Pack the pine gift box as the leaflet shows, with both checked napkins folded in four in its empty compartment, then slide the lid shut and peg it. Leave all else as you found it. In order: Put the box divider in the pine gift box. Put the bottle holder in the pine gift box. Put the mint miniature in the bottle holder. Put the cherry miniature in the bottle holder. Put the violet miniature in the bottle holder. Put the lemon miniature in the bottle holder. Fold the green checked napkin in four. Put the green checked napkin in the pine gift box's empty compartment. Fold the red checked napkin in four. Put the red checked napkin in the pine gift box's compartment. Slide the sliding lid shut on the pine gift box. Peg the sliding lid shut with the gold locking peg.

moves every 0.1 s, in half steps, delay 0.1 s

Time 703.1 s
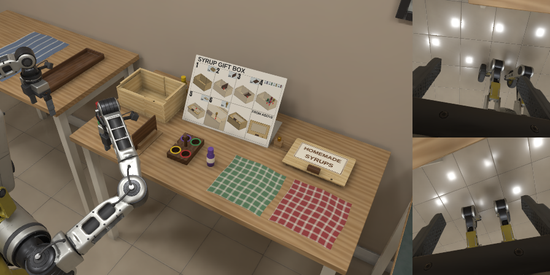C542 R418744498500600500578500438110e443720437 L342725543500600500578500438110e281686507

hold
R516486488503506497500e509482480
R540464467506514492500e522452451
R558446453507518487500e524432430
R560442450507520487500e517428425
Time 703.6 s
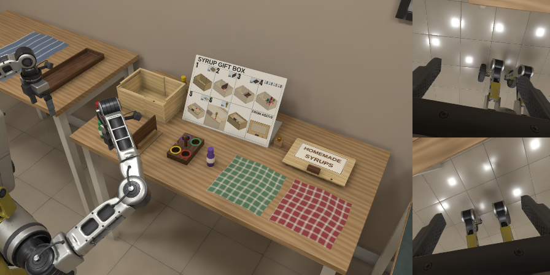C542 R424739493504600503574499433110e445716432 L342725543500600500578500438110e281686507

R560444450509520489500e509434422
R562444449509520489500e502438421
R562444446507520487500e495442422
R562446449507520487500e489444428
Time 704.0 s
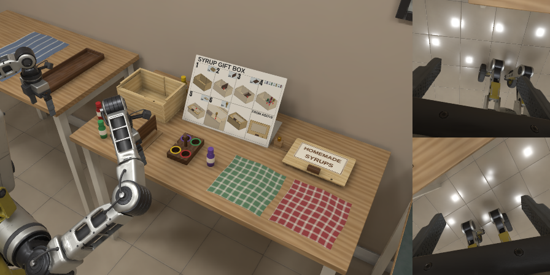C542 R437727482514599508563497422110e447701415 L342725543500600500578500438110e281686507

R562448449507518487500e483450430
R563446450509518489500e486464439
R563446450509520489500e484472446
R563448450507520487500
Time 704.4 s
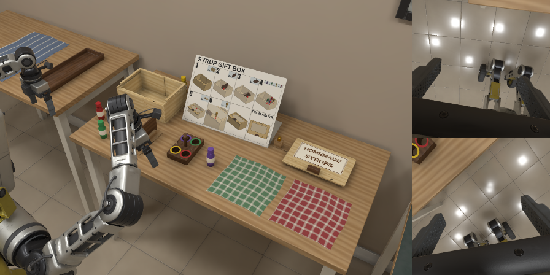C542 R451715471524596511551498414110e445691400 L342725543500600500578500438110e281686507

R563446448507520487500e491484459
R565444446507520487500
R562444446507520487500
R562444449507520487500
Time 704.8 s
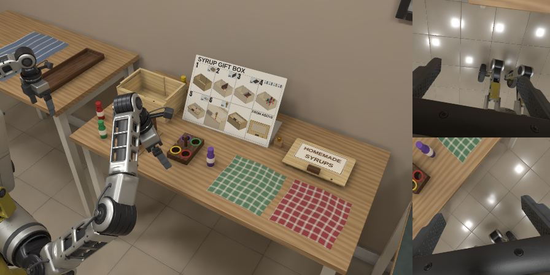C542 R465703460534593513537499407110e443687391 L342725543500600500578500438110e281686507

R545458463506516489500
R519482482
hold
hold
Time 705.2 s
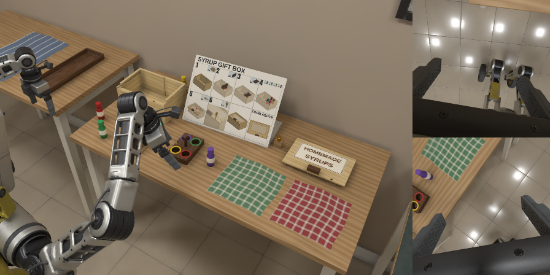C542 R473696453541591512528500404110e442687387 L342725543500600500578500438110e281686507

hold
R500496500 L500496500
R500484500e497482500 L500484500e500486500
R500470500e497466500 L500470500e500468500
R499458501e499458501 L500458500e500458500
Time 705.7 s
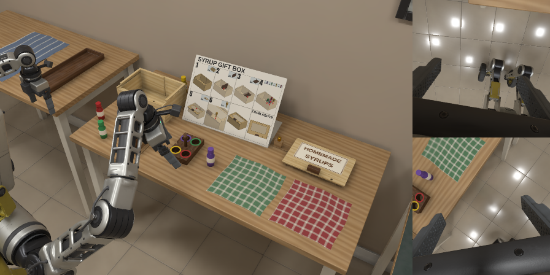C542 R473693453541591512528500404110e442685387 L342722543500600500578500438110e281685507

R500450500e497454506 L500450500e503456497
R500450500e497456506 L500450500e504456499
R500456500e499458501 L500456500e501458499
R501462501e500460500 L500460500e500460500
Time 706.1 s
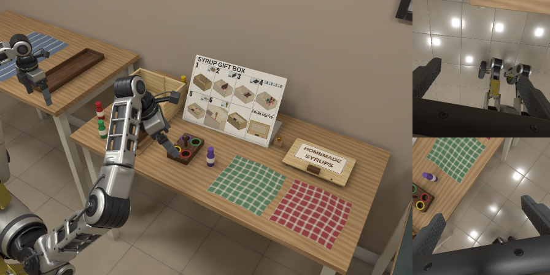C542 R473683453541591512528500404110e441676388 L342712543500600500578500438110e282676506

R500462500e500460500 L500462500e499462501
R500462500e501460499 L500464500e499462501
R500458500e500458500 L500460500e500458500
R500458500e500458500 L500458500e500458500
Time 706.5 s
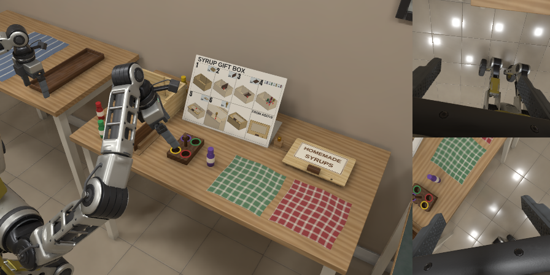C542 R473674453541590512528500404110e441667388 L342703543500600500578500438110e282667506

R500460500e500460500 L500458500e500458500
R500468500e503462497 L500468500e499462501
R500480500e506472494 L500480500e496470501
hold
